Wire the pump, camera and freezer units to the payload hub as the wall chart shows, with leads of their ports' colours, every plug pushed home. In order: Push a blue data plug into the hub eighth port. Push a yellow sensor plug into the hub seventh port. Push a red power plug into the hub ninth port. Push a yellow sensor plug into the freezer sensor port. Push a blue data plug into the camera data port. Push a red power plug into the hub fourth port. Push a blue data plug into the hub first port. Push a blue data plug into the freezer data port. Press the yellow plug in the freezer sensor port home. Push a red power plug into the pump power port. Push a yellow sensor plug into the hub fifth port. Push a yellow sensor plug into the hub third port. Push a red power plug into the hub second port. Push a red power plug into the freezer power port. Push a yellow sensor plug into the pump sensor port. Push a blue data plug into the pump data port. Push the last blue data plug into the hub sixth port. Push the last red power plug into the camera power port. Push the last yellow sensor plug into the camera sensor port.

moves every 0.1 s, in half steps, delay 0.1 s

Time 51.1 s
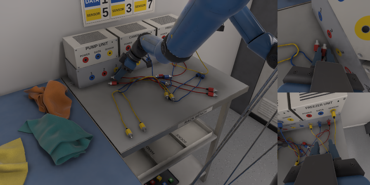C536 R566606517469585543580500559032e626591434 L476648484443582506501493600018e532575408

L521452496498538501500
L537466507497548502500
L562480521495560503500
L576492524495564503500
L574500520497558502500
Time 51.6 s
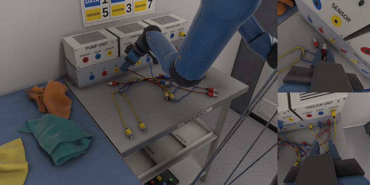C536 R566606517469585543580500559032e626591434 L486637485448582526541496591018e538585392

L560508517497550502500
L541516513498542501500
L518526515498532501500
L493532523498524501500
L477528531500516500500
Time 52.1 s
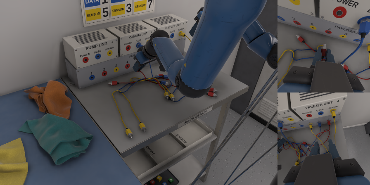C536 R566606517469585543580500559032e626591434 L499640489463582544576500565018e541588386

L471518537
L476512534
L482506525
L490502514
L496500505
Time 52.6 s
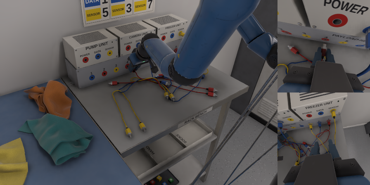C536 R566606517469585543580500559032e626591434 L493646498466582547581500559018e536583395

hold
hold
hold
L497498507
L495498510
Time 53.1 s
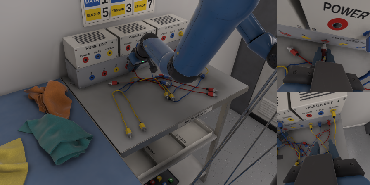C536 R566606517469585543580500559032e626591434 L492646499466582547581500559018e536583396

L492500510
L492500510
L490498514
L487496520503500501500
L484496524504500502500
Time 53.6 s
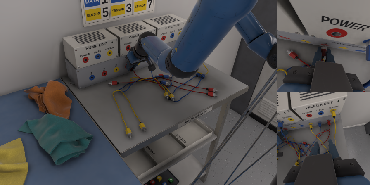C536 R566606517469585543580500559032e626591434 L490646501466582546581500559018e534581400

L482494528505500504500
L482494528
L488494519
L493496511506502501500
L499498503503502501500
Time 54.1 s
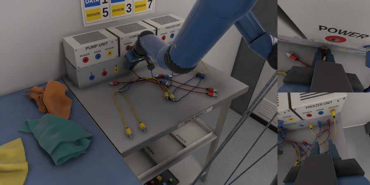C536 R567605517469585543580500559032e626591434 L489646503466582546580501559018e533579403

L501498502
L501498502
hold
hold
L501498502502500499511
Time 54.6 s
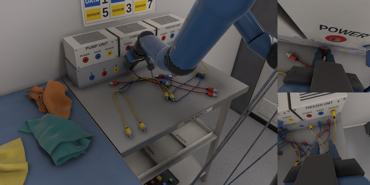C536 R566606517469585543580500559032e626591434 L489646503466582546581500559018e534580402

hold
L501498502
hold
hold
hold
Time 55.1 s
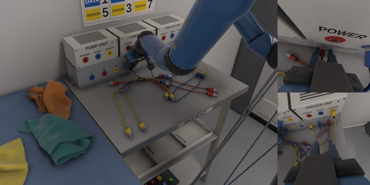C536 R566606517469585543580500559032e626591434 L489646503466582547581500559029e534580402

hold
hold
hold
R500500500
R500506500 L500498500
R500514500e500516500 Le502518496
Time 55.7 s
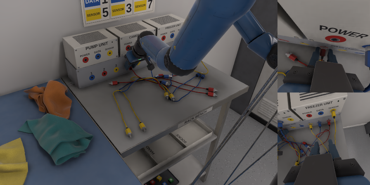C536 R566606517469585543580500559032e626591434 L489646503466582547581500559029e534580401

R500522500e500528500 Le503532493
R500526500e500532500 Le503536493
R500526500e500528500 Le502530496
R500522500e500522500 L500500500e502524496
R500512500e500512500 Le502514499
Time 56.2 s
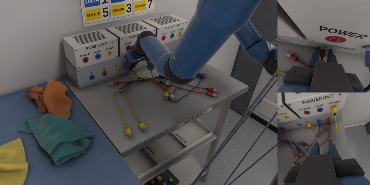C536 R566613517469585543580500559032e626598434 L489646503466582547581500559029e534587400

hold
hold
L515488479
L530474458498506501500
L539460445497528499500
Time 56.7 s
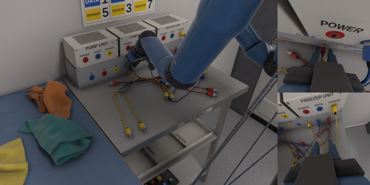C536 R566614518469585543580500559032e626599434 L492644500466582547581500559029e535590398

L543448443496550498495
R501498497 L537444449494566499500
L530448458494574499500
L530452465492576498500
L532456468492576498500
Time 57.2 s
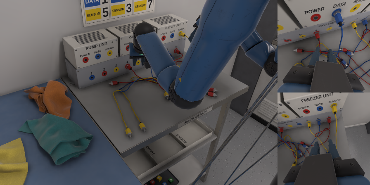C536 R566614517469585543580500559032e626599434 L502630486495584553600501508024e537596384

L539462476493576500500
L548472482492576502500
L558482490492578502500
L564492498494578501500
L568496503495576503500
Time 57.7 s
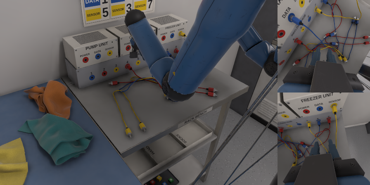C536 R566614517469585543580500559032e626599434 L515623481528588538580500440024e532593389

L566502504494574506500
L558512502496574505500
L546522502497576507500
L529536501497574507500
L514550501499572506500
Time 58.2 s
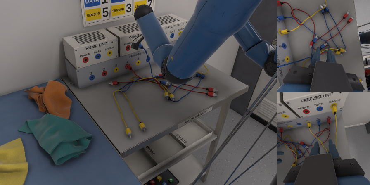C536 R566614517469585543580500559032e626599434 L530626482540591508519500402024e532587402

L507556500501570506500
L502554499501564506500
L500546500502552503500
L498538501502542503500
L500528500502532503500
